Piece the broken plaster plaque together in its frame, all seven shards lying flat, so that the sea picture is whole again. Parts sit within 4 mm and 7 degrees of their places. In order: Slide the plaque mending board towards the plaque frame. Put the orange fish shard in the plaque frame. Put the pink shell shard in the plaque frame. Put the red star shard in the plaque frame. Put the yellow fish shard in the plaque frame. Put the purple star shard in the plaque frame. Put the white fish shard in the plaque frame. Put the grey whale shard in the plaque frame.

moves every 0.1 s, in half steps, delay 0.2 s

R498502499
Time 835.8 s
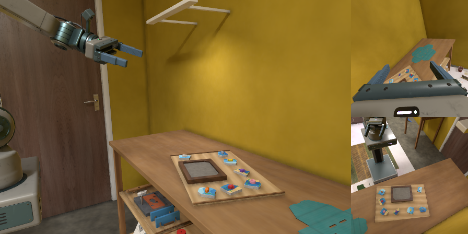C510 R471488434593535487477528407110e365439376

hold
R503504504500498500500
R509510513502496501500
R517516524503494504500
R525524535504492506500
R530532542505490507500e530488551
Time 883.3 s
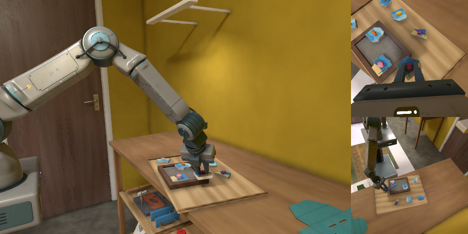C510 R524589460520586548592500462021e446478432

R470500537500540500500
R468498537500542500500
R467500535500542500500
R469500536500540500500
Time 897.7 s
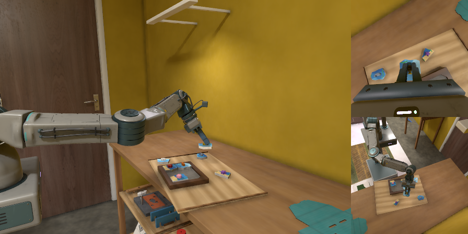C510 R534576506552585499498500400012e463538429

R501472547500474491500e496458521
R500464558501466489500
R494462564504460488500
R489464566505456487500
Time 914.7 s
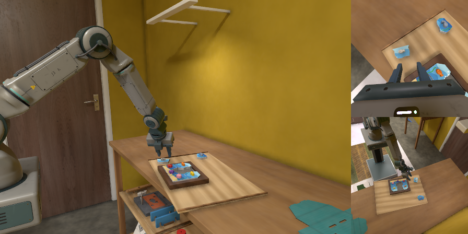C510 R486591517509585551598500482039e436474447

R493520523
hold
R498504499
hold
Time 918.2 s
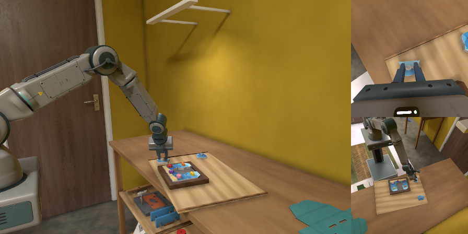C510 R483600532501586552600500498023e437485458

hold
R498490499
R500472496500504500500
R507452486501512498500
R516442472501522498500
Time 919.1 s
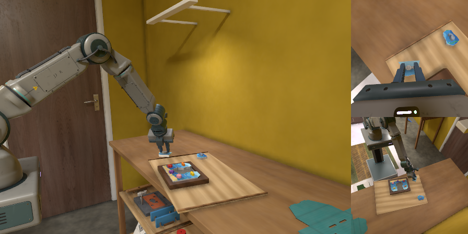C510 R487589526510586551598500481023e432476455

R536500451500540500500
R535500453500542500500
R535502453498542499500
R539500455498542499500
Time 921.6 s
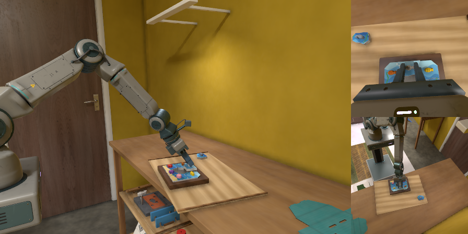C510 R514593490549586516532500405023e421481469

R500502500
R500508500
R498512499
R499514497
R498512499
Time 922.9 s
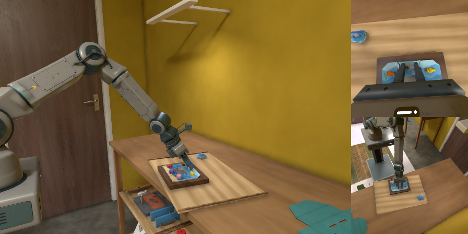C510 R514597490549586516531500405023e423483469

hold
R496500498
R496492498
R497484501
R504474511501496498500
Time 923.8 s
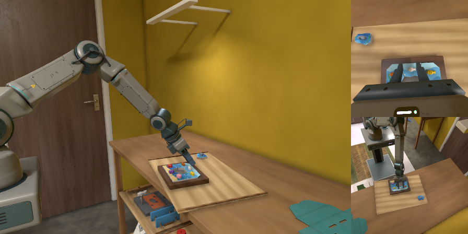C510 R516592493549585518535500406036e421482470

R525502598502466496500
R525502598504466497500
R526502603504464497500
R529502602504464497500
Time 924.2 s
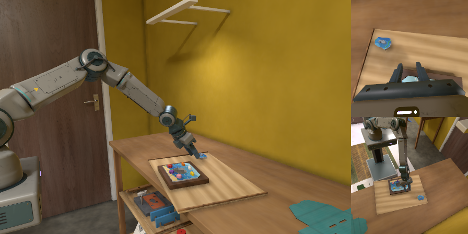C510 R521591511545585528554499416036e424490473

R532502597504466497500
R528510586504470497500
R523518570504476497500
R511520541504484497500
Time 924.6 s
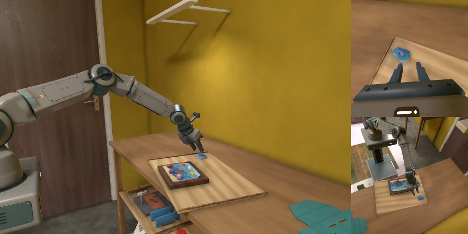C510 R527592532538584540573500431036e430504475

R503512517
R499504502503498499500
hold
hold
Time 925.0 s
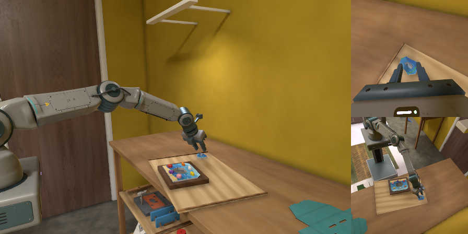C510 R531595543534583545580500440036e436518473

hold
hold
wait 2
R496500496
hold
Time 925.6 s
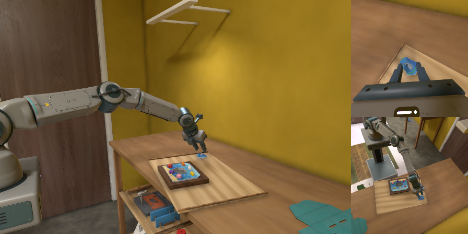C510 R531595543534582546580500441036e436518473

hold
R496498498
hold
hold
R500506504
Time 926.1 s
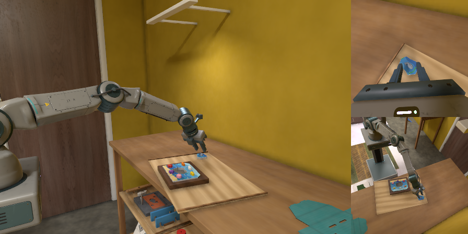C510 R531595542534582546580500441036e436518473

R503514513
R503520513
R500520509
R496518503
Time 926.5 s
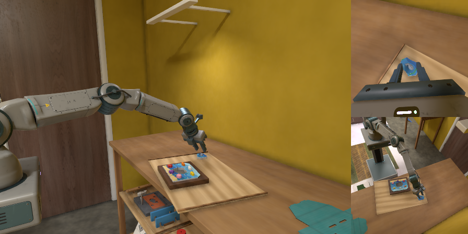C510 R531596544534582546580500441036e437521473

R496516500
R496510498
hold
hold
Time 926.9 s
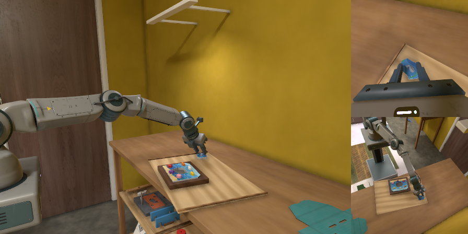C510 R532600546534582545580500441036e438526472

hold
R496500496503498499463
hold
R497500496500500500500
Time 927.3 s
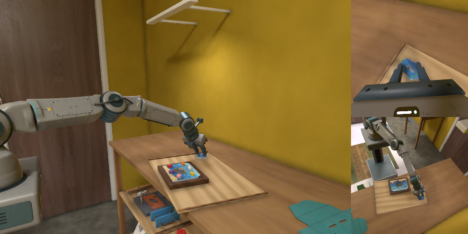C510 R532601546534582546580500441036e438527472

hold
hold
R496500496
hold
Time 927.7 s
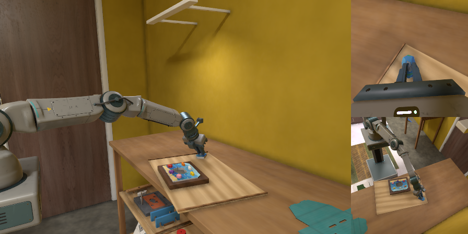C510 R532601546534582546581500441013e438527472

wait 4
R496500496
hold
hold
R495500497
hold
hold
R496486496
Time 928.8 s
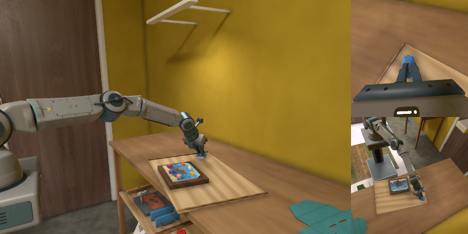C510 R531601545534582546581500441013e438526472

R495470488
R490448466500504500500
R484440438500510500500
R483448409500514500500e479378485
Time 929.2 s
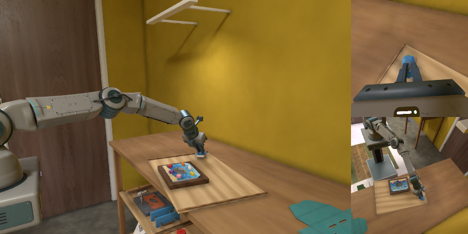C510 R531597544534582546581500441013e437523473

R483468391500516500500
R487486384500516500500
R488494386500516500500
R483500386499516502500
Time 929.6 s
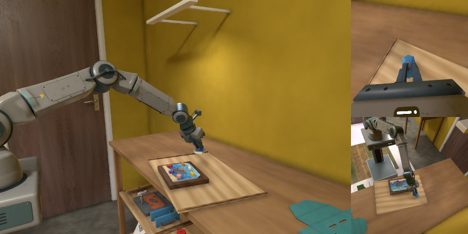C510 R528588526538582543574500433013e433499470

R480502385499518502500
R481502383500518500500
R484502385500516500500
R485500387500516500500
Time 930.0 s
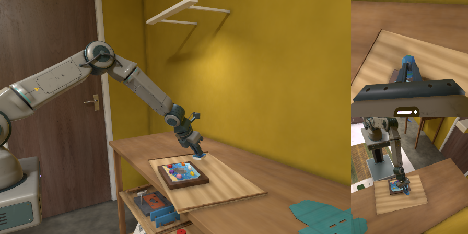C510 R525588504543582538566500425013e434483459

R483500395499514502500e516466432
R477504394499514502500e491474478
R475508391500514500500
R475516389499516497500
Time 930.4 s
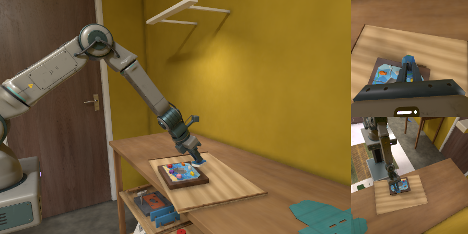C510 R523587484546582534558501419013e438473442

R483524388498518499500
R490542401500516500500
R492556422500512500500
R493552452500508500500
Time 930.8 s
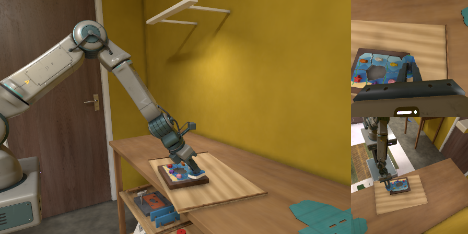C510 R518590460550582527548500412013e434471445

R495538479
R496520494
hold
hold
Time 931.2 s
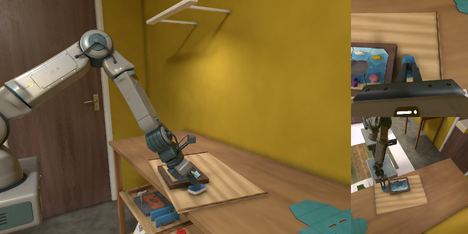C510 R518599451551582525544500410013e437477448

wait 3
R499502502
R500502504
hold
hold
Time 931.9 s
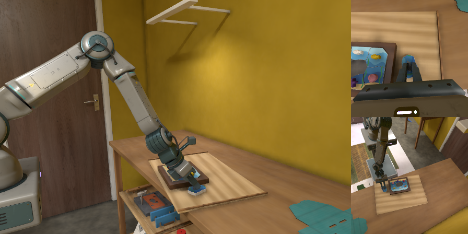C510 R518600451551582525544500410013e438478449

hold
R499500497500500500515
R499500497500500500509
hold
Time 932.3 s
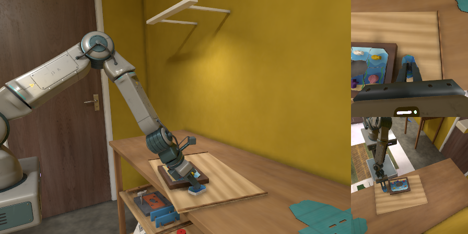C510 R518600452551582525544500410013e438478449

hold
R497500501
R496494500
R494486499499502502500
R490476497496506507500
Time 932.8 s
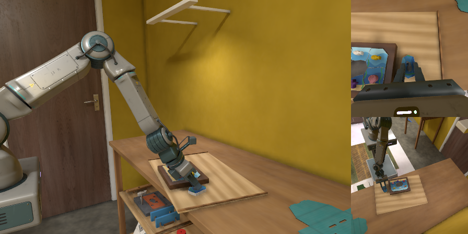C510 R518600452551582525544500410022e438478449

R487476498494512512506
R486484497495514515500
R486494497495512513500
R493498496496508507500
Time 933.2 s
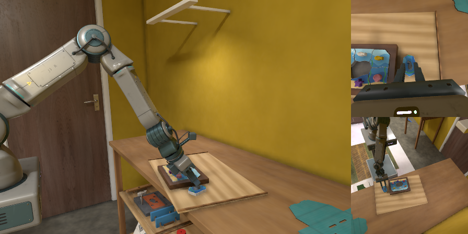C510 R516596452548585521540500408026e436473444

R494500499498504504500
R493502501
hold
hold
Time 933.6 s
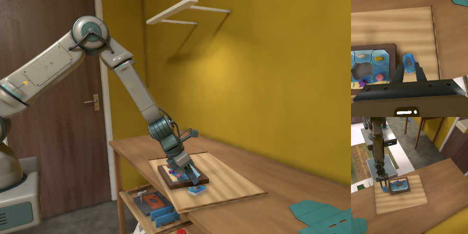C510 R515595451544588516534500406028e438469435

hold
hold
hold
R495506497
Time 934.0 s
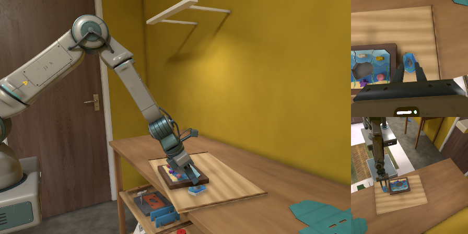C510 R515594451544589516534500406028e438469434

R493506496
hold
hold
hold
R504512502
